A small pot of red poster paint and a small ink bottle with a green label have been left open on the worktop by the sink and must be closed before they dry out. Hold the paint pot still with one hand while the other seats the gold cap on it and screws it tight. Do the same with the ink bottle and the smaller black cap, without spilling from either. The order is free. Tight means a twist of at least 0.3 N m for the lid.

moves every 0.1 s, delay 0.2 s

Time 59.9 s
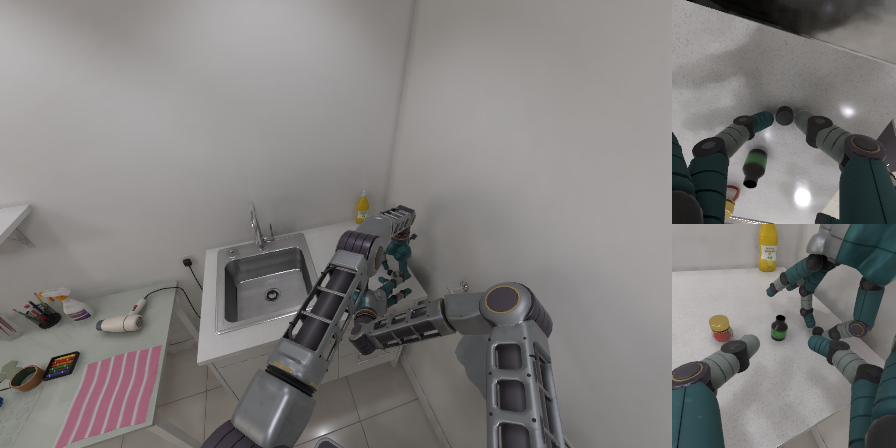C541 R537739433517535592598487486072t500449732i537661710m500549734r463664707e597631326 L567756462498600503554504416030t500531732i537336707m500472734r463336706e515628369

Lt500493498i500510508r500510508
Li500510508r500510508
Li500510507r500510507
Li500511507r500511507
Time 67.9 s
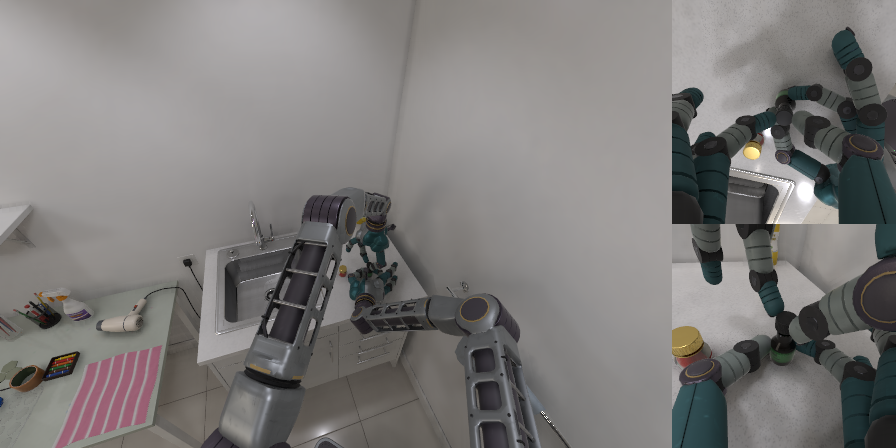C541 R540755458517535592598487486031t500468731i537625732m500527733r463624732e590647330 L540740460498600503554504416022t500527731i537375732m500476734r463376732e496599369

L501502498
L501504498
L500506499
L500506499
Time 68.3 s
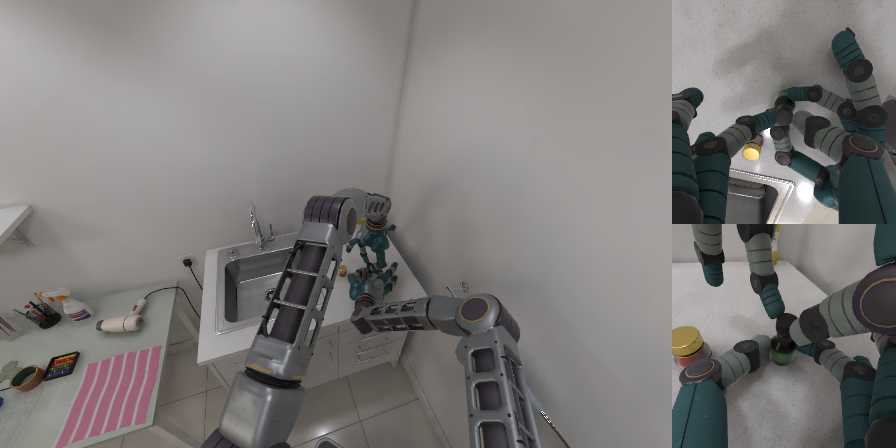C541 R540755458517535592598487486031t500468731i537625732m500527733r463624732e590647330 L540741460498600503554504416022t500527731i537375732m500476734r463376732e497599369

L500505498
L501504498
hold
L500499498
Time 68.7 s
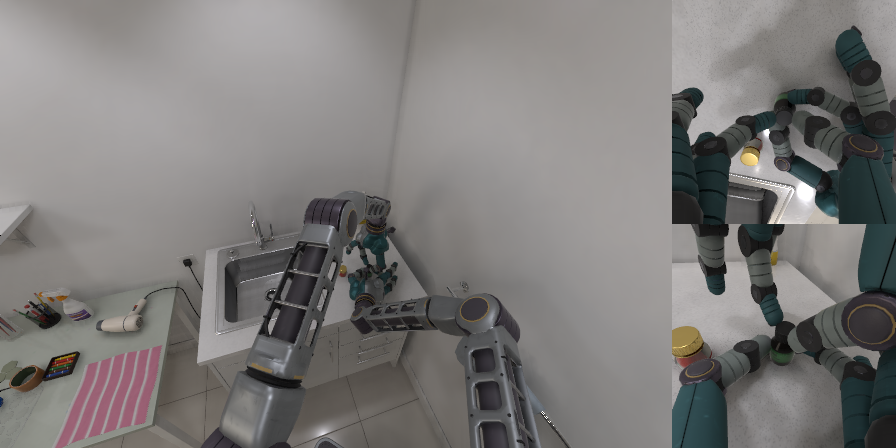C541 R540755458517535592598487486031t500468731i537625732m500527733r463624732e590647330 L540744460498600503554504416022t500527731i537375732m500476734r463376732e497602369

hold
hold
L500499498500520500500t500493498i500499500m500511497r500498500
L500499498500541500500t500488496i500497499m500519493r500496499
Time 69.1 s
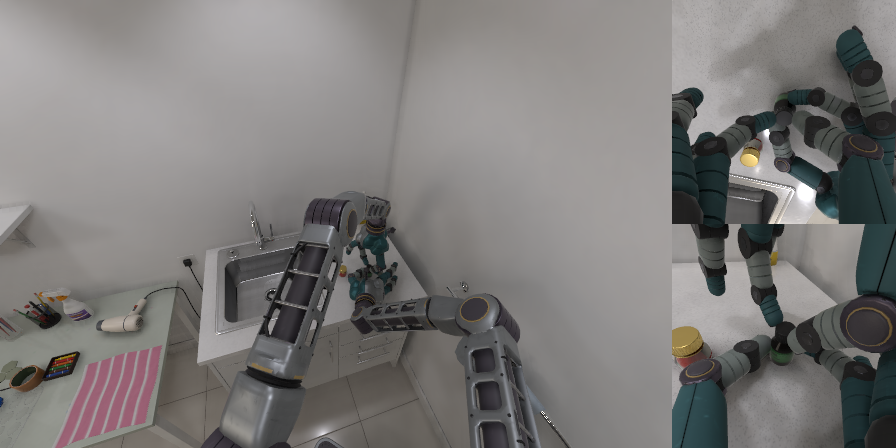C541 R540755458517535592598487486031t500468731i537625732m500527733r463624732e590647330 L540744460498600503554504416022t500527731i537375732m500476734r463376732e497602370

L499499499500548500500t500486495i500499500m500522492r500498500
L499499499500547500500t500486495r500501500
L500499498500547500500i500502501
L500499498500547500500t500485495r500502501
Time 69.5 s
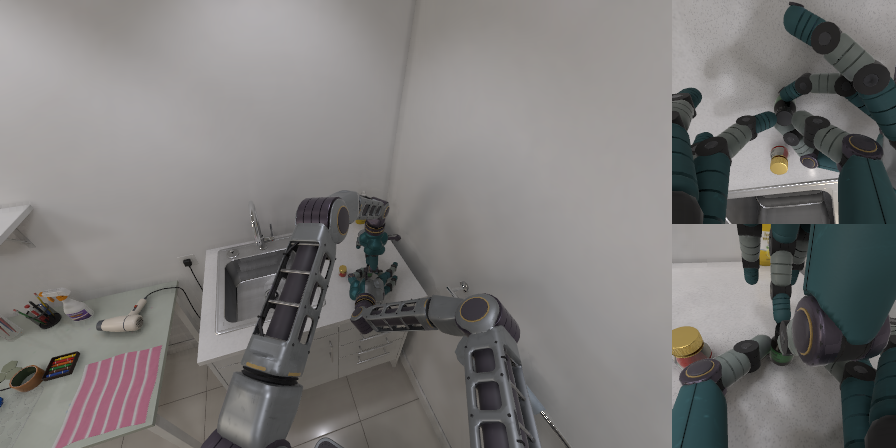C541 R540755458517535592598488486031t500468731i537625732m500527733r463624732e590647330 L540744460501600504498504400021t500526731i537373731m500477733r463373731e492602371

L500499499500547500500
L500499499500543500500t500489496m500516494
L500499499500526500500t500497499m500506498e494515506
Lt500501500i500499500m500499500r500500499
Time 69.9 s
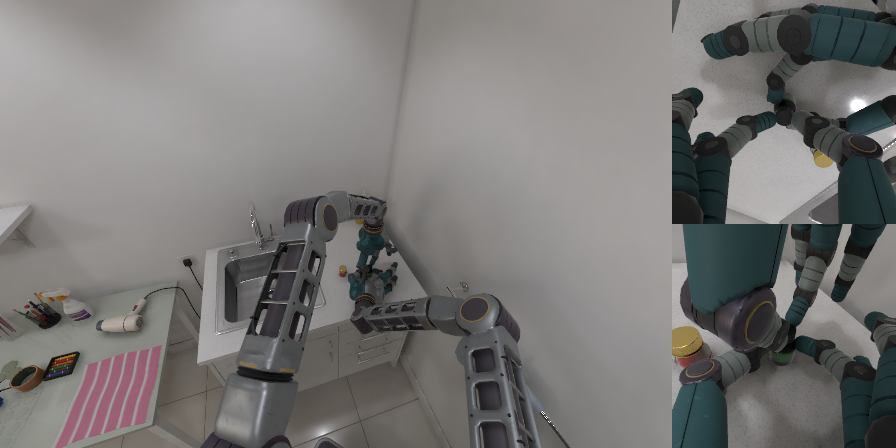C541 R540755458517535592598488486031t500468731i537625732m500527733r463624732e590647330 L540744460503600503432504427021t500526731i537375732m500477734r463375732e485604373

L500499498500500501500t500502500m500499500
Lt500502500m500498500
Lt500502500m500498500r500499500
Lt500506500i500494497m500494500r500492497
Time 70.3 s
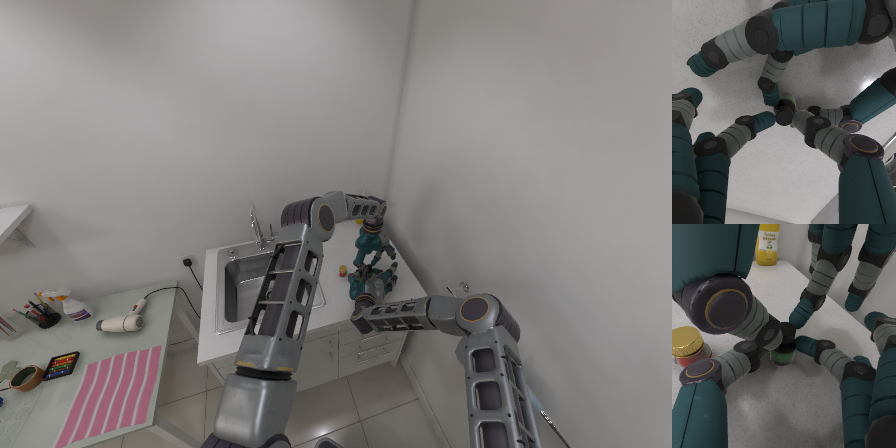C541 R540754458517535592598487486031t500468731i537625732m500527733r463624732e590647330 L540744460503600502422504438025t500528731i537374732m500475734r463375732e483605374

Lt500508500i500479488m500492500r500481490
Li500478487r500478487
Li500479486r500478486
L501497498500497500500i500481486r500482487
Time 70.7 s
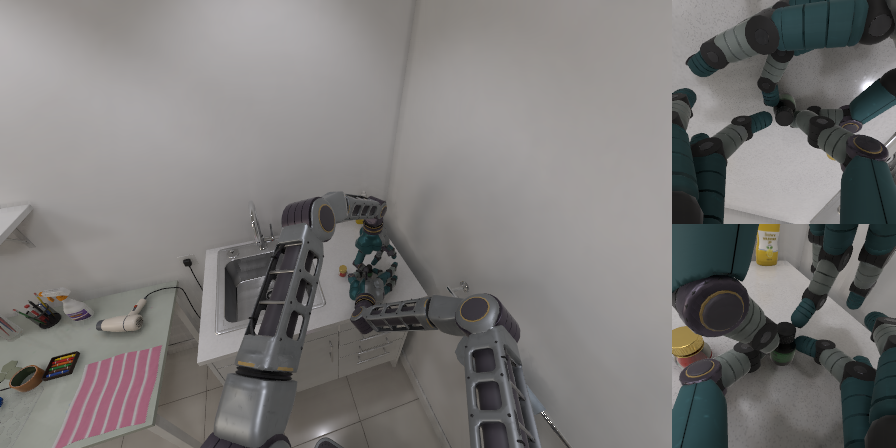C541 R540754458517535592598487486031t500468731i537625732m500527733r463624732e590647330 L540744460503600502422504438037t500534732i537362726m500469734r463363726e483606374

Rt500525491m500467487 L501497498500480500500i500485488r500486490
L501497498500461500500i500490492r500489492
L501498497500454500500i500495496
L501498497500454500500r500498498
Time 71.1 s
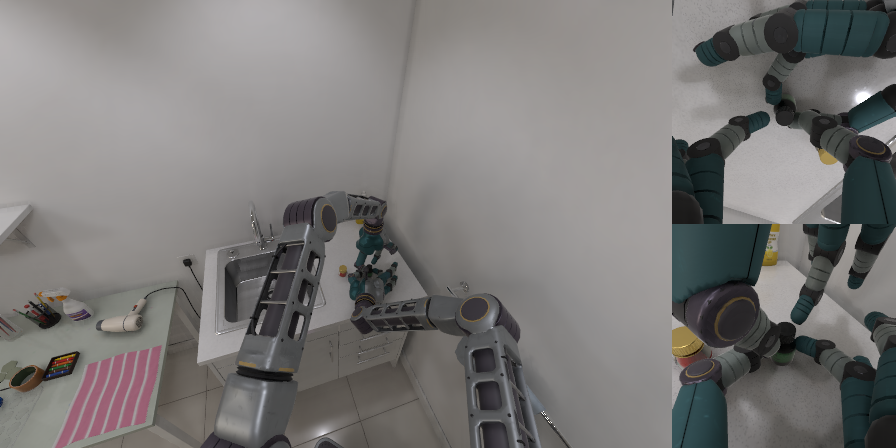C541 R540754458517535592598487486031t500468731i537625732m500528733r463624732e590647330 L540744460503600503437504422042t500537732i537340710m500466734r463340710e484605374

L501498498500454500500e515504497
L501497498501454500500r500498497
L500497498501454500500r500495495
L501497498500458500500t500498500m500501500r500496496
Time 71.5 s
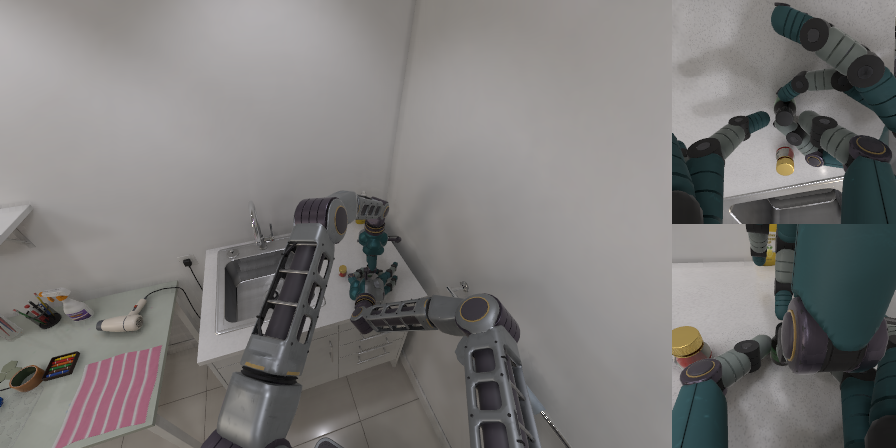C541 R540755458517535592598487486031t500468731i537625732m500528733r463624732e590647330 L540744460500600504507504400042t500537732i537336707m500466734r463340710e491602371

L501498498500475500500t500492500m500507500r500495495
Lt500497500m500501500
L500498498501501500500t500497499i500502501m500505499r500496497
L500497498t500499500i500500499m500501500r500494494
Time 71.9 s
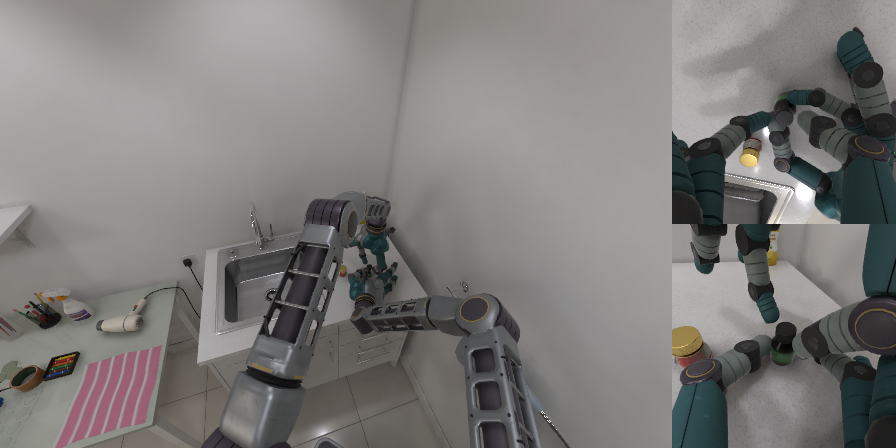C541 R540755458517535592598487486031t500468731i537625732m500528733r463624732e589647330 L540744460498600503555504417035t500533732i537336707m500469734r463342712e497602370

Lt500496501i500499499m500503501
Lt500497501m500502501
Lt500496501m500504501
Lt500496500m500505500
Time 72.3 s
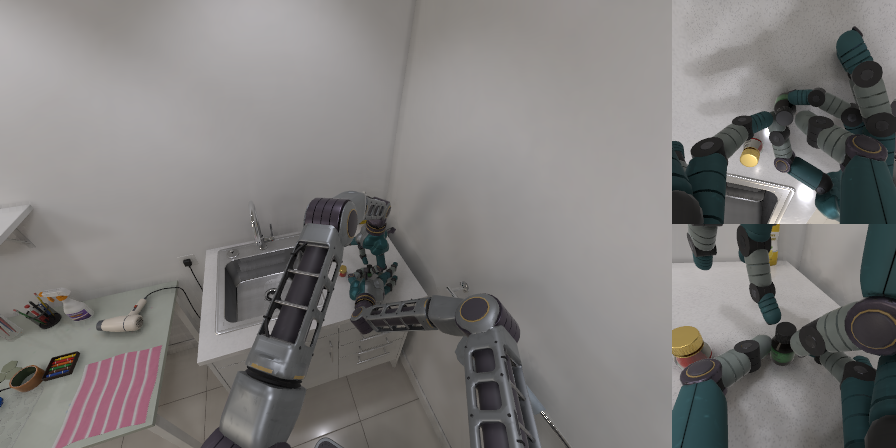C541 R540755458517535592598487486031t500468731i537625732m500528733r463624732e590647330 L540744460498600504554504416031t500531732i537336706m500471734r463337707e497601369

Lt500494498i500503503m500508497r500502503
Lt500489496i500508507m500516494r500506506
Lt500486495i500510508m500520492r500510508
L500498499500503500500i500511509m500518493r500510508
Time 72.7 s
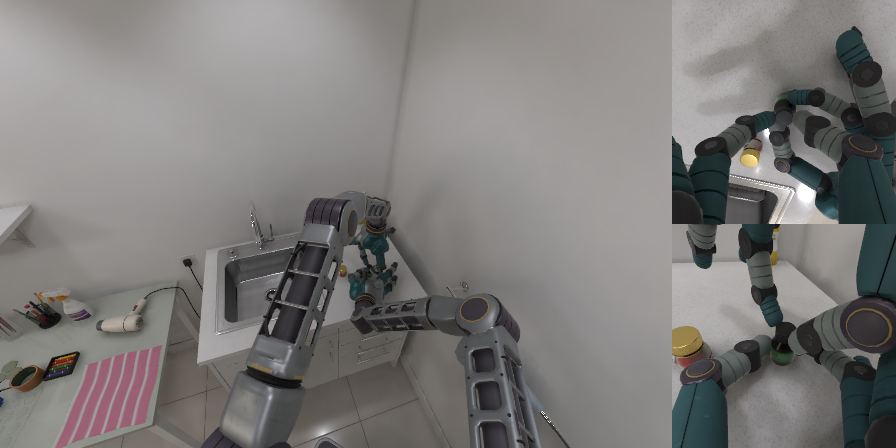C541 R540755458517535592598487486031t500468731i537625732m500528733r463624732e590647330 L540744460498600504554504416023t500527732i537336707m500476734r463336707e497601369

L500498499500520500500t500486495i500510508m500519493r500510508
L500498498500539500500t500487495i500510507r500510507
L500498498500546500500i500511507m500518493r500511507
L500498498500547500500t500488496i500510506r500511507
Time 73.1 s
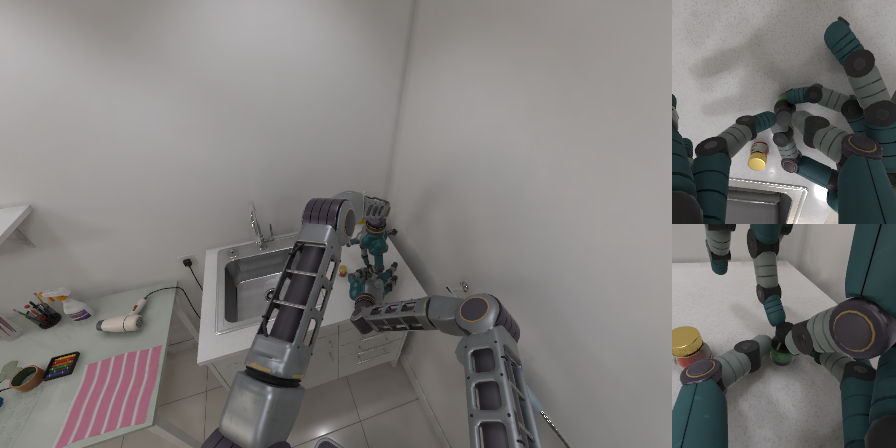C541 R540755458517535592598487486031t500468731i537625732m500528733r463624732e589647330 L540744460499600504534504406021t500526731i537349718m500476734r463348717e496602370

L500498498500547500500i500511507m500518494r500511507
L500499498500546500500i500511506r500511506
L501498498500545500500i500509505m500517494r500511506e486517509
L501498498500542500500t500489496r500509504
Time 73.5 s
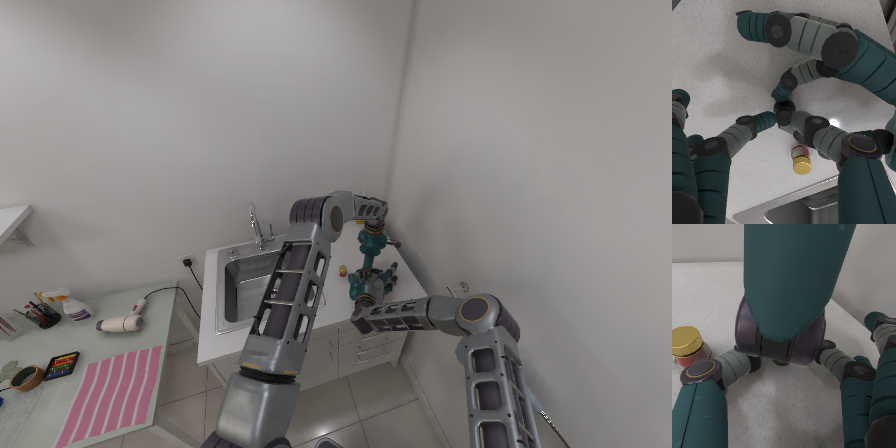C541 R540755458517535592598487486031t500469731i537625732m500528733r463624732e590647330 L540744460502600504461504408021t500526731i537362726m500476734r463362726e488602372

L500498499500526500500i500505502m500516494r500508504
Lt500490496
Li500504502
L501498497i500504501m500515495
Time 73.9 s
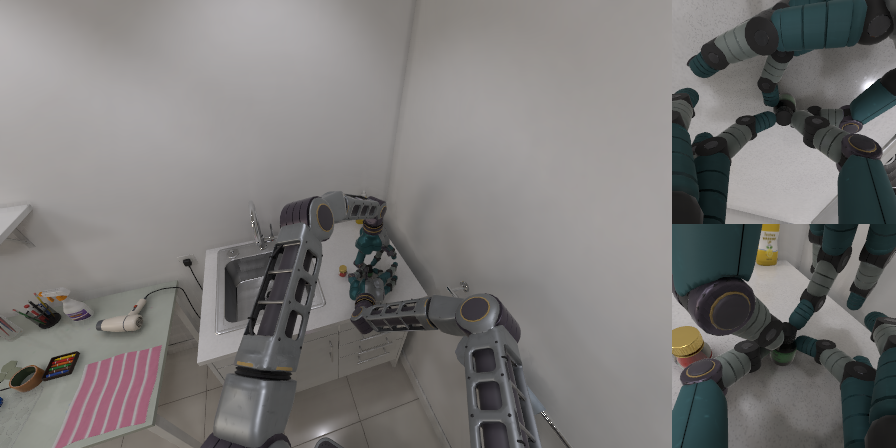C541 R540754458517535592598488486031t500469731i537625732m500528733r463624732e590646329 L541744460504600502421504439021t500526732i537371731m500476734r463373731e482605374

Lt500492497i500502501m500511496
Lt500497499i500500499m500504499
Lt500501500i500497499m500499500r500499500
Lt500501500m500499500
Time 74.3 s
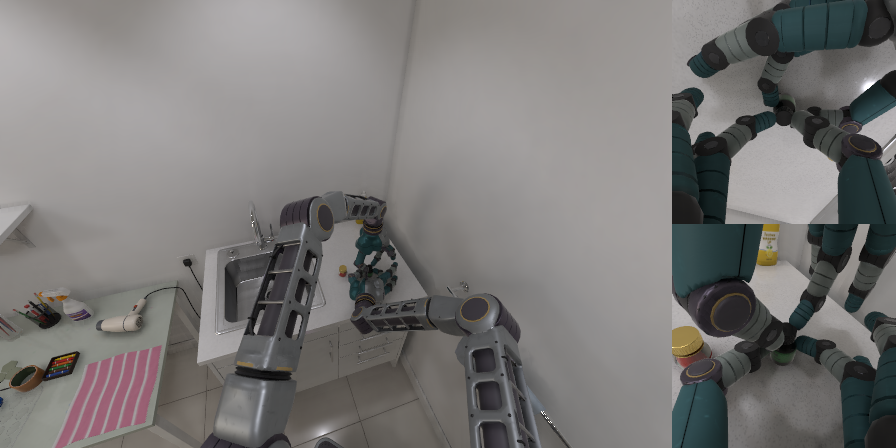C541 R540754458517535592598488486031t500469731i537625732m500528733r463624732e590647330 L540744460504600502422504438022t500526732i537375732m500476734r463375732e482605374

Lt500502500m500498500
Lt500502500m500498500
Lt500506500i500494497m500494500r500494496
Lt500509500i500479488m500492500r500480488
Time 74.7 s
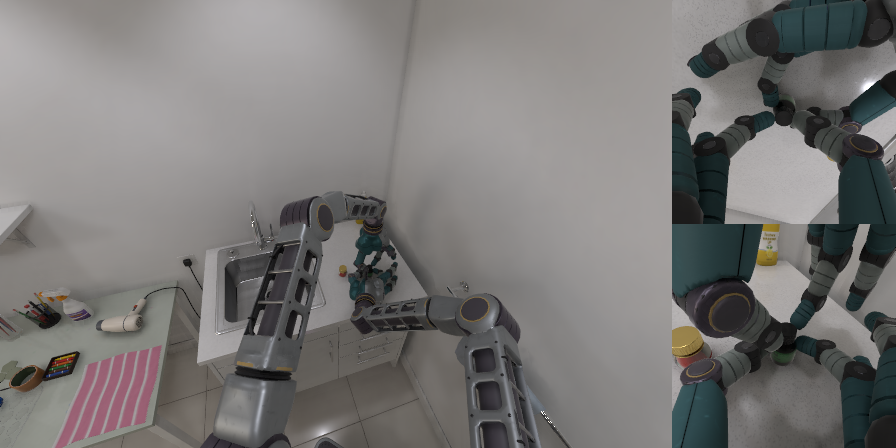C541 R540754458517535592598487486031t500469731i537625732m500528733r463624732e590647330 L541744460504600502422504437026t500528732i537372731m500474734r463374732e482605374

Lt500507500i500476485m500494500r500478487
Li500479486r500474483
Li500482487m500499500r500480486
Lt500501500i500487490r500485489
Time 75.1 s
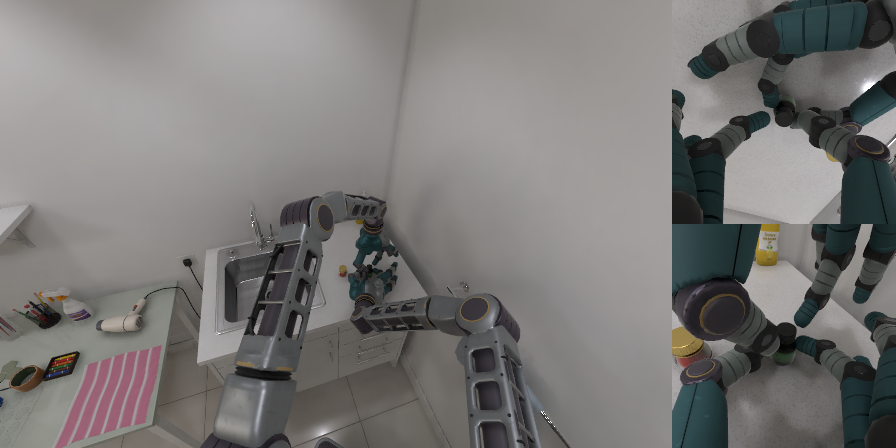C541 R540754458517535592598487486031t500469731i537625732m500528733r463624732e590647330 L541744460504600502422504437041t500536732i537352719m500467734r463355721e482605374

L500498499500497500500r500492493
L500498498500480500500i500498498r500497497
L501498498500462500500i500496496
L501497498500454500500
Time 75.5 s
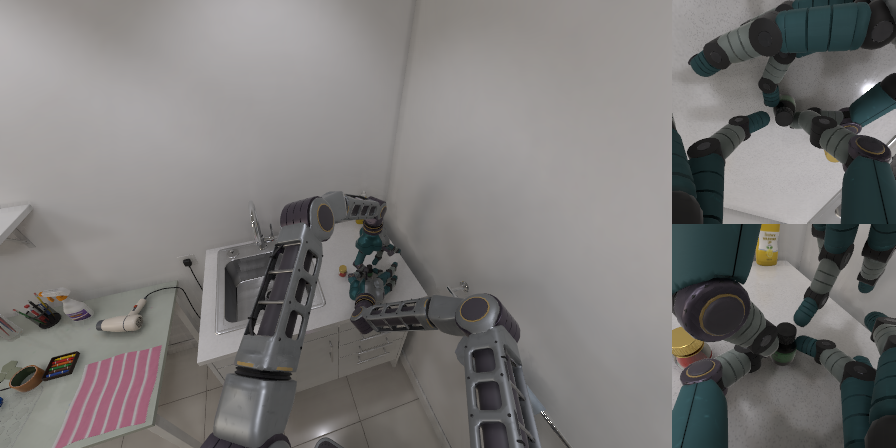C541 R540754458517535592598487486031t500469731i537625732m500528733r463624732e590647330 L540744460504600502426504433042t500537732i537339710m500466734r463338708e483605374

L501497499500453501500
L501497499500454500500i500495495
L501498498500454500500
L500499498500454500500
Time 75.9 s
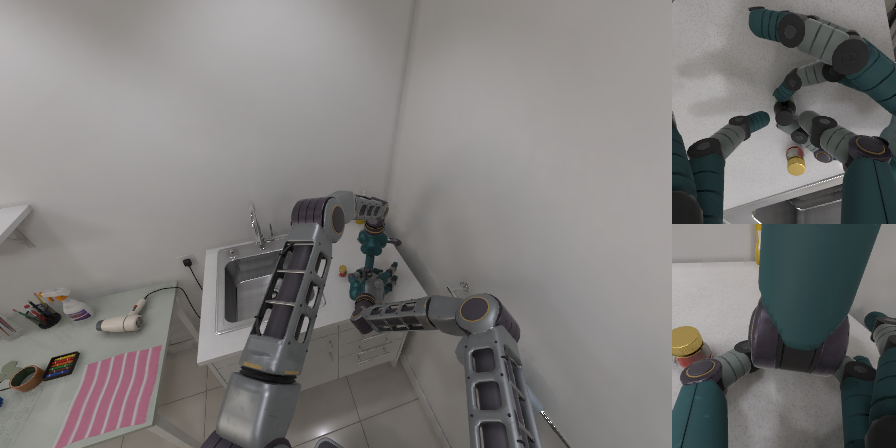C541 R540754458517535592598487486031t500469731i537625732m500528733r463624732e590647330 L541744460501600504488504401042t500537732i537339710m500466734r463337707e489603372

L501499498501458500500t500497500i500496497m500502500
L501498498501475500500t500491500m500508500
Lt500498499i500497497m500503499
Lt500490497i500503503m500515495r500505505
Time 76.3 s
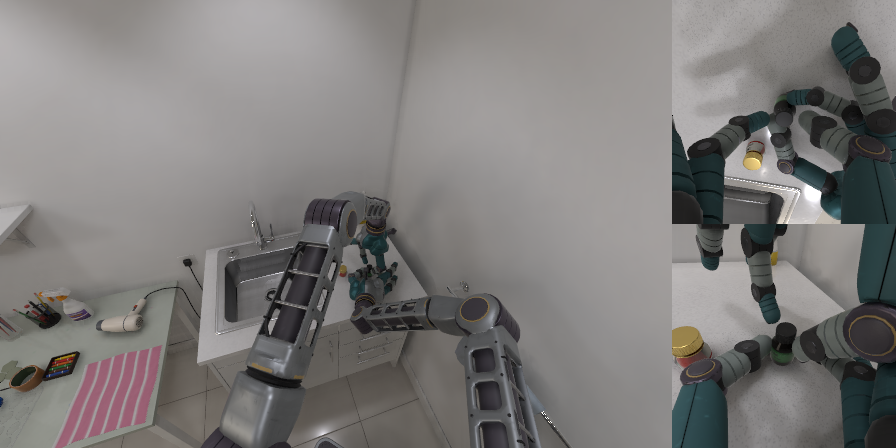C541 R540754458517535592598487486031t500469731i537625732m500528733r463624732e590647330 L541745460499600504553504415041t500536732i537338709m500467734r463337707e497602370

Lt500497500i500499499m500503500r500499499
Lr500499499
Lt500501501i500498498m500499501
Lt500492497i500506505m500514495r500501500
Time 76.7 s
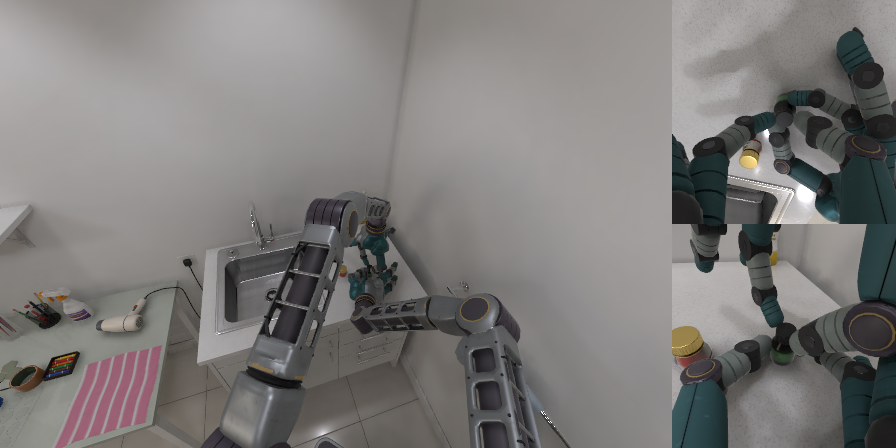C541 R540754458517535592598487486031t500469731i537625732m500528733r463624732e590647330 L541745460499600504554504416025t500529731i537338708m500475733r463338709e498602369

Lt500480492i500510508m500531487r500504503
Lt500476490i500510508m500535484r500508507
L500497498500503500500i500510508m500533485r500508506
L500497498500520500500t500478491i500510507r500506505e493509506
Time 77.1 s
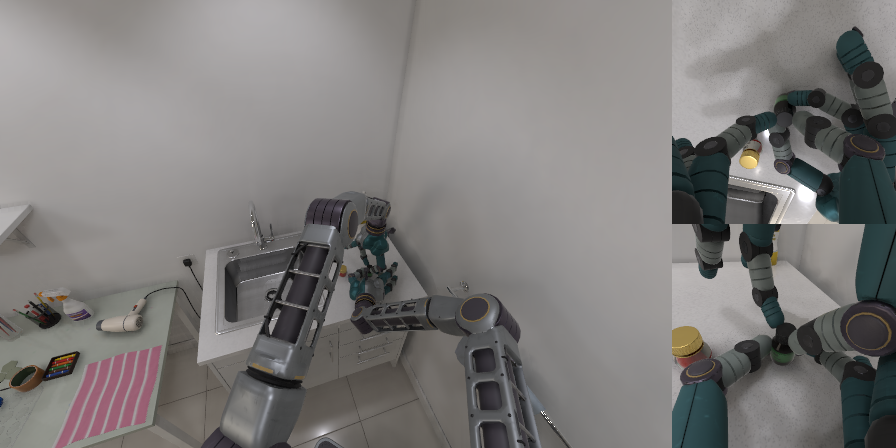C541 R540754458517535592598487486031t500469731i537625732m500528733r463624732e590646330 L541745460499600504554504416021t500527730i537343713m500477733r463347716e498602369

L501497498500538500500i500511507r500506504
L500497499500546500500i500511507r500505504
L500498499500547500500i500511507
L500498498500546500500i500511506
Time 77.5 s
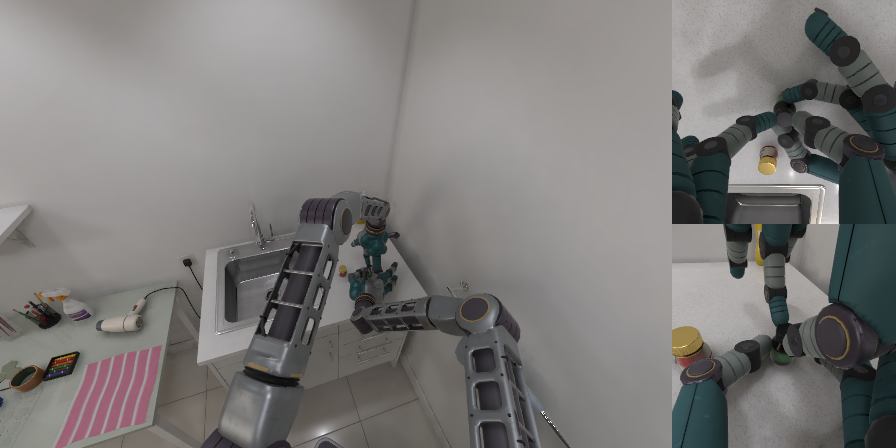C541 R540754458517535592598487486031t500469731i537625732m500528733r463624732e590646330 L541745460500600504516504401020t500526730i537355721m500477733r463356723e494602370

L500498498500546500500i500511506
L500498498500546500500i500510505
L500498498500543500500t500484494m500525490r500501500
L501498499500525500500t500494498i500499499m500509497r500501500
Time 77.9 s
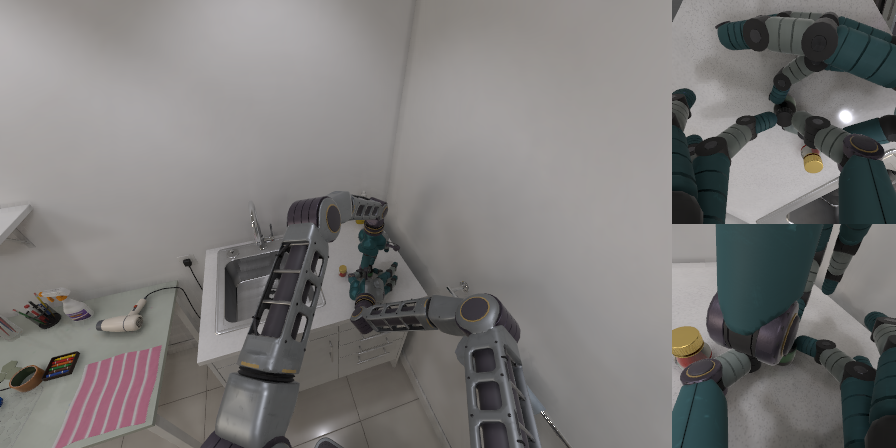C541 R540754458517535592598487486031t500469731i537625732m500528733r463624732e590646330 L541745460503600503445504416020t500526730i537368729m500477733r463358724e487604373

L501497499500507500500t500501500i500494497m500499500r500499500
L501497498t500501500m500499500
Lt500502500m500499500r500499500
Lt500502500m500499500
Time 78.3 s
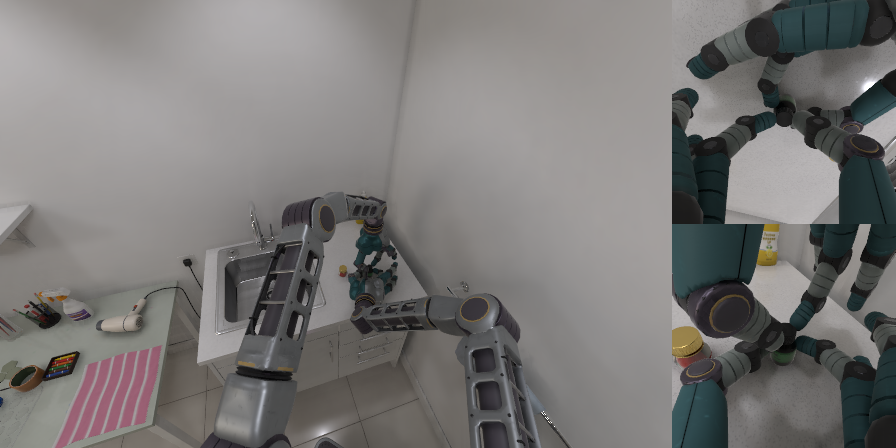C541 R540754458517535592598487486031t500469731i537625732m500528733r463624732e590647330 L541745460504600502421504438024t500528731i537368729m500476733r463358724e483606374

Lt500506500i500494496m500494500r500497498
Lt500508500i500482489m500492500r500490492
Lt500506501i500479487m500493501r500486489
Lt500504501i500482487m500495501r500487490
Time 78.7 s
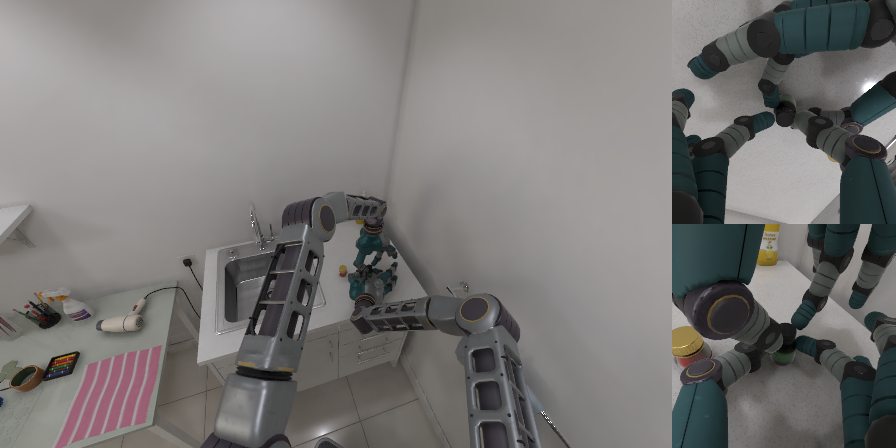C541 R540754458517535592598487486031t500469731i537625732m500528733r463624732e590647330 L541745460504600502422504438031t500531731i537364726m500472733r463357724e483606374

L500498498500497500500i500487489r500488491e501509503
L500496498500483500500i500491492r500493494e505505501
L500494498500467500500i500493494r500494495e511501498
L501492498500460500500i500496497r500494494e515499496
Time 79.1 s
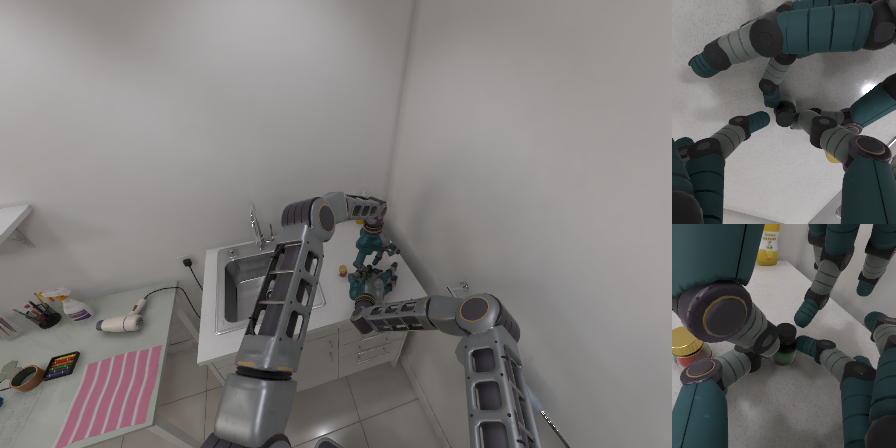C541 R540755458517535592598487486031t500469731i537625732m500528733r463624732e590647330 L541745460503600502425504433042t500536732i537342711m500466734r463347716e483606374

L501493498500460501500e516500496
L501492498500461500500r500493494
L501492498500461500500r500494495
L500493498500461500500
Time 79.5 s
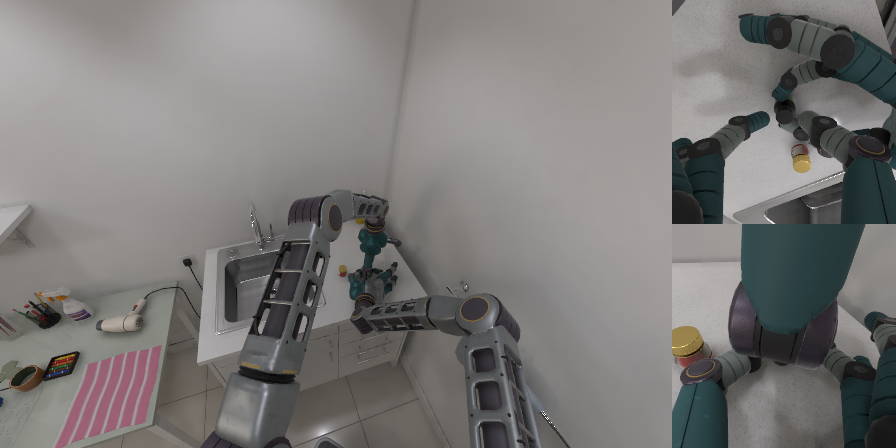C541 R540754458517535592598487486031t500469731i537625732m500528733r463624732e590647330 L541743460501600504478504403042t500537732i537336706m500466734r463347716e488602372

L501492498500464500500r500494494
L501494498501479500500r500494494
L501496499501494500500
Lr500491492
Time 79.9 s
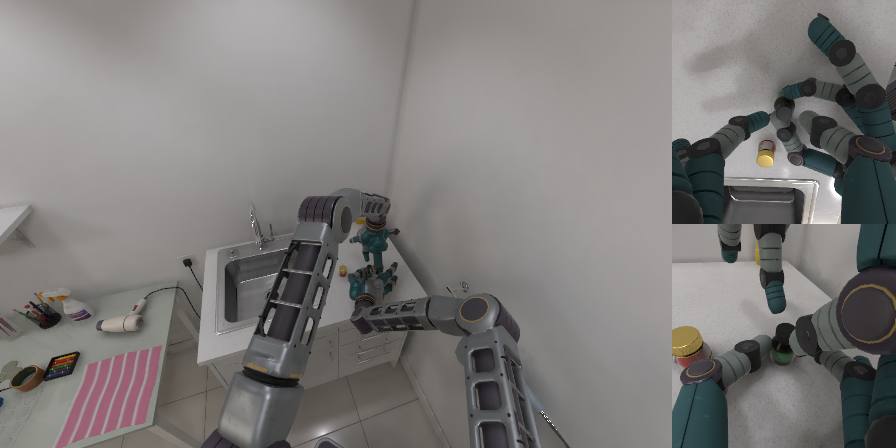C541 R540755458517535592598487486031t500469731i537625732m500528733r463624732e590647330 L541740460499600504534504406042t500537732i537336706m500466734r463345714e494600370

hold
Lt500497500m500502500
L500499498t500492500m500507500
L499499499t500488500m500511500
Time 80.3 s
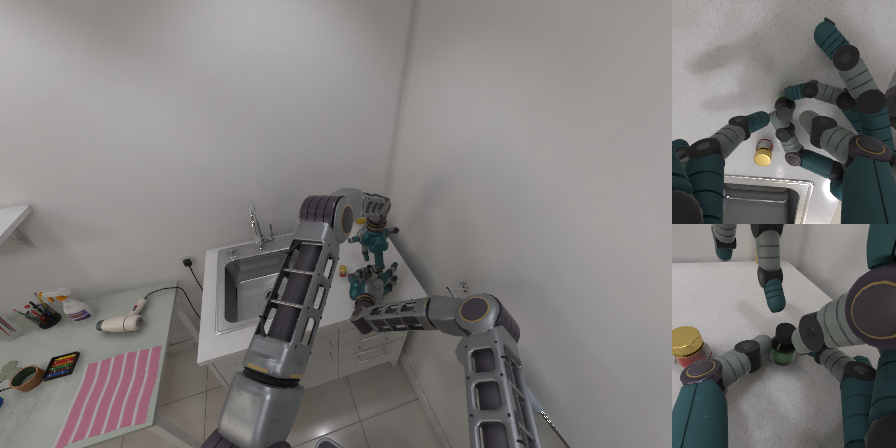C541 R540755458517535592598487486031t500469731i537625732m500528733r463624732e590647330 L541740460499600504536504407042t500537732i537336706m500466734r463342712e494599369

Lt500488500m500511500
L499499499t500488500m500511500
L500502499t500498499m500503499
L499506499t500492497i500507506m500513495r500499499
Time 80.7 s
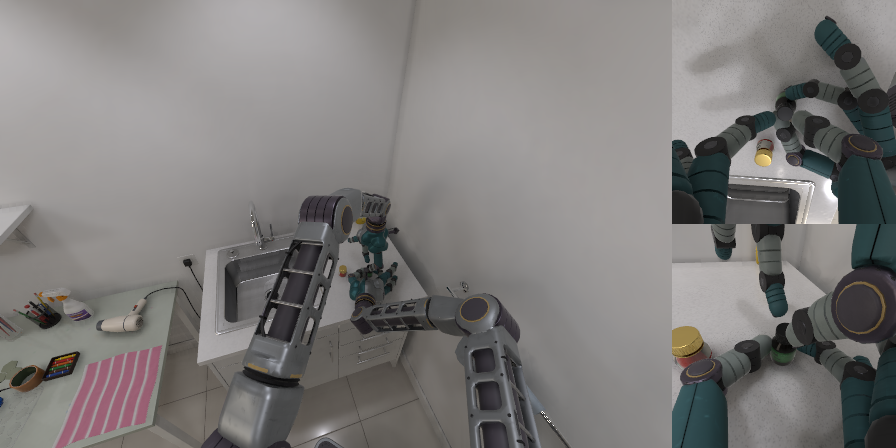C541 R540755458517535592598487486031t500469731i537625732m500528733r463624732e590647330 L540741460499600504535504407020t500525732i537336706m500477734r463341711e494600370

L499509499t500497500i500499500m500503500r500495495
L499510499i500499499r500495495
L498514499500500501500
L497519499500502501500t500497501m500501502
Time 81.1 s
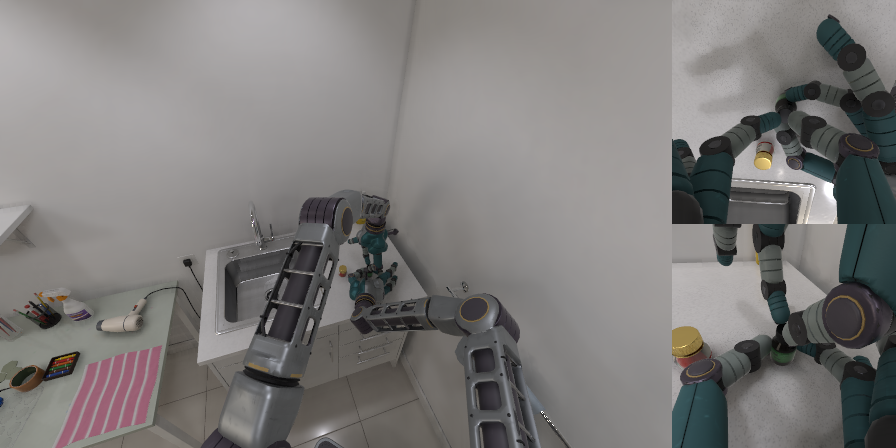C541 R540755458517535592598487486031t500469731i537625732m500528733r463624732e590647330 L540743461500600504535504407009t500521731i537338709m500484732r463342712e494601371

L497520499500514501500t500496501
L497520499500526501500
L497520498500531501500m500501502
L496520498500532500500t500495500m500502502
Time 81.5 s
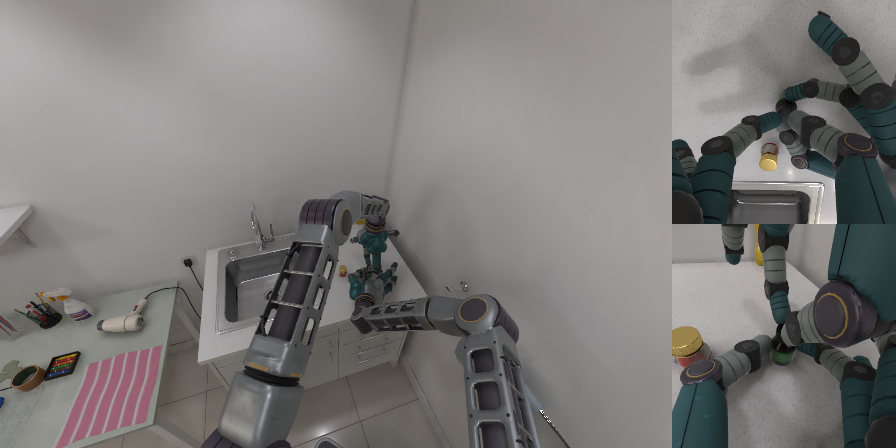C540 R540755459517535592598488486031t500469731i537625732m500528734r463624732e589648331 L541743462500600504521504402008t500521732i537336706m500484733r463342712e494603372

L495521498500532500500t500494500
L496521499500532501500m500503501
L496521499501532501500
L496521499501530501500t500494499m500504500
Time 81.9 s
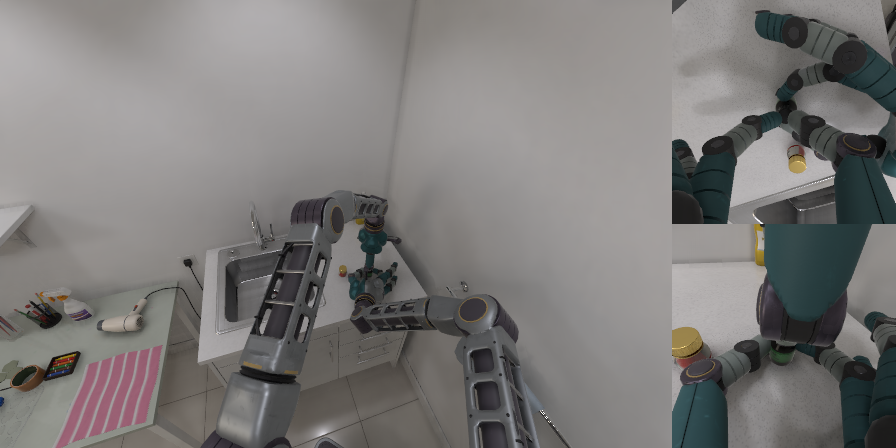C540 R540755459518535592598488486031t500468732i537625732m500527733r463624732e589648331 L541743462503600503474504404007t500520732i537336706m500484734r463342712e489604374

L494521499501519501500t500494500
Lt500495500
L496521499500501501500
Lt500502501m500505500
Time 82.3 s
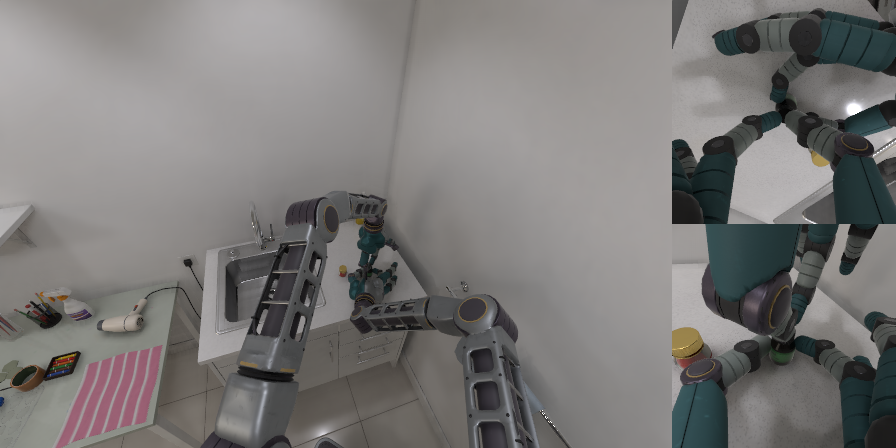C540 R540755459518534592598488486031t500468732i537625732m500527733r463624732e589648331 L541743462503600503442504418002t500515731i537336706m500485734r463342712e486605375

hold
L496520498t500499500m500503499
L496513497t500490496i500506505m500516493r500497498
L497505495t500481492i500510508m500529486r500502502
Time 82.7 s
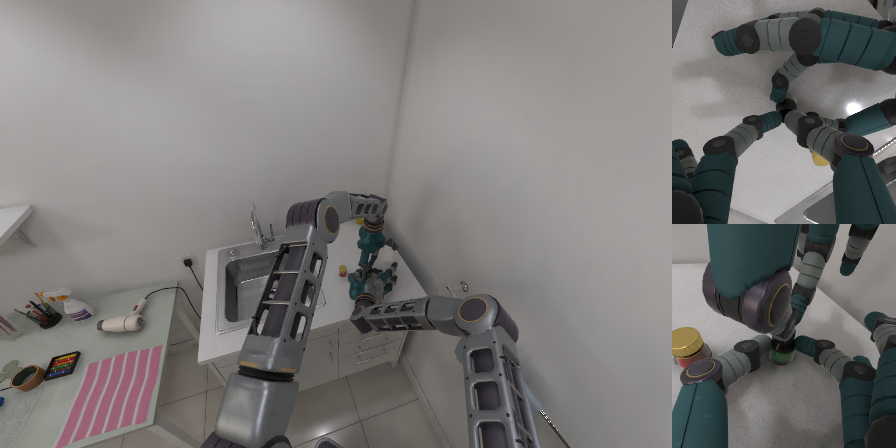C540 R540755459518534592598488486031t500468732i537625732m500527733r463624732e589647331 L541743462503600502442504418002t500516731i537336706m500485734r463342712e486606375

L499497495t500477489i500510508m500537481r500508506e497500500
Rt500519493m500475491 L501490494t500478490i500508506m500534483r500510508
Rt500506498m500491498 L501489494t500489494i500501501m500522489r500504503
Rt500499500m500499500 Lt500509499i500494495m500498497r500493494
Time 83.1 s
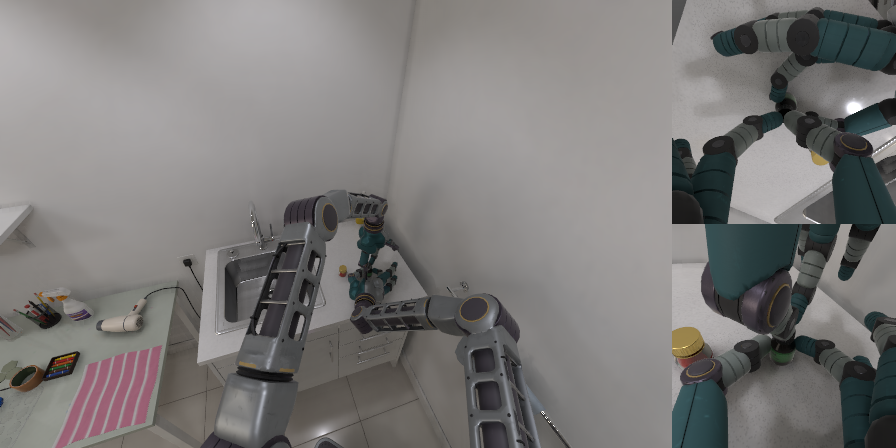C541 R540754458517535592598488486031t500468732i537625732m500527733r463624732e589647330 L540742460503600503442504418000t500515731i537345714m500486733r463346716e485603373

Rt500498500m500501500 Lt500523501i500490492m500480500r500489491
Rt500498500m500501499 Lt500521501i500491493m500475502r500488490
Rt500498500m500501499 L501496499t500519502m500478503
Rt500494500i500507497m500505500r500507497 Lt500509501m500491501
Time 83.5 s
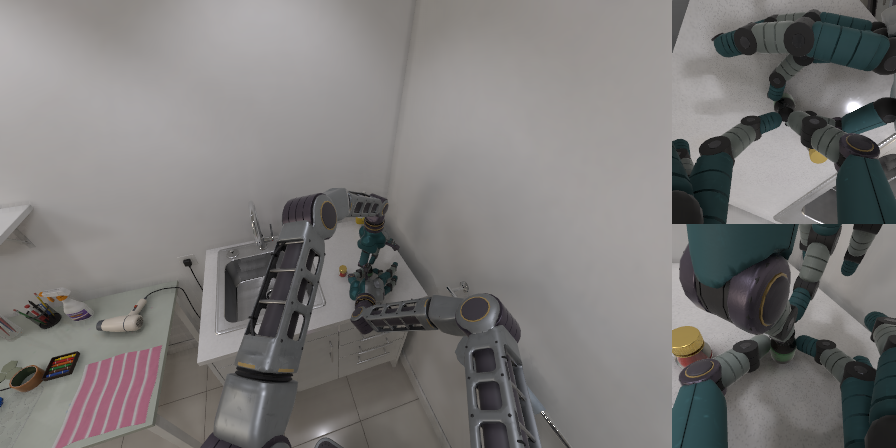C541 R540754458517535592598487486035t500466732i537625732m500530734r463624732e590646330 L541740460503600503442504419019t500526731i537340709m500478732r463341711e484601373

Rt500488500i500521489m500513501r500522488
Rt500486500i500522488m500516501r500527485 L500498498t500501500m500501500
Ri500522486r500525484
Ri500520485r500520486
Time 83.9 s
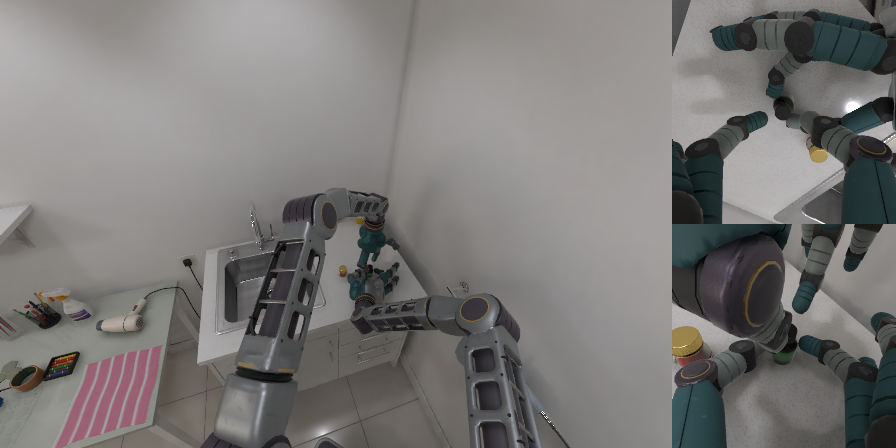C541 R540754458517535592598487486050t500458732i537637726m500537734r463636726e590647330 L541740460502600503442504419046t500538732i537336707m500464734r463336707e485602373

Rt500498500i500516487r500513489
R500498498i500511491r500509493 L501497498
R500495495r500504496 L501492498
R499491490i500503498 L500485498
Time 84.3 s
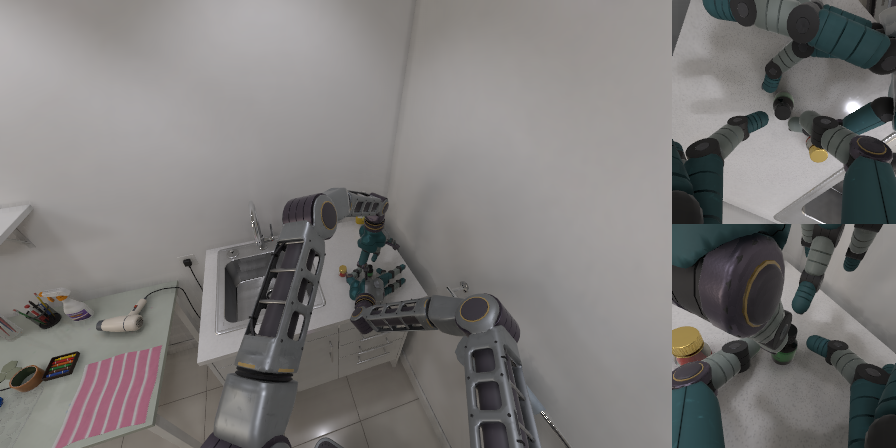C541 R540754458517535592598487486067t500451732i537658711m500546734r463660711e590647330 L541740460502600503442504419045t500538732i537336707m500464734r463336707e485602373

R499485483r500501499 L499473498
R497481477 L499463498
R497478473 L500458499
R497477472 L501460499
